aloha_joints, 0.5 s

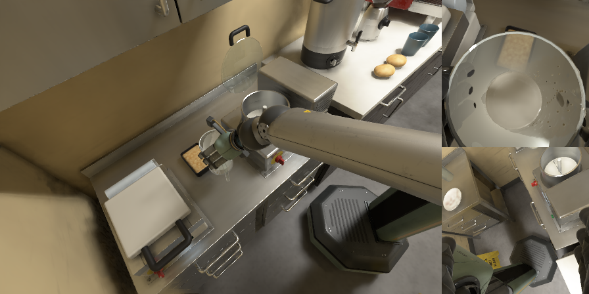R joints 40 94 54 145 -84 68 -113, 235 -239 616, 44 52 -73, 44 -84 -32, 126, tips 0 -75 145, 23 74 147, 0 74 147, -23 74 147. L joints 97 24 -118 74 -30 -2 -157, 773 74 239, 54 -34 -77, -54 -84 0, 90, tips 0 54 144, 23 -50 147, 0 -54 147, -23 -52 147. Torso joints 917. Camera 645 444 781, 17 -56 -81, -98 -12 -13
[1.698, 0.416, -2.065, 1.298, -0.521, -0.033, -2.742, 0.71, 0.000, 0.054, 0.144, 0.023, -0.050, 0.147, 0.000, -0.054, 0.147, -0.023, -0.052, 0.147, 0.695, 1.633, 0.949, 2.525, -1.469, 1.188, -1.965, 1.00, 0.000, -0.075, 0.145, 0.023, 0.074, 0.147, 0.000, 0.074, 0.147, -0.023, 0.074, 0.147, 0.917]

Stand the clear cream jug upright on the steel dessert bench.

[1.610, 0.426, -2.061, 1.249, -0.556, -0.216, -2.555, 0.59, 0.000, 0.018, 0.140, 0.023, -0.029, 0.146, 0.000, -0.033, 0.146, -0.023, -0.030, 0.146, 0.695, 1.633, 0.949, 2.525, -1.470, 1.188, -1.965, 1.00, 0.000, -0.075, 0.145, 0.023, 0.074, 0.147, 0.000, 0.074, 0.147, -0.023, 0.074, 0.147, 0.917]
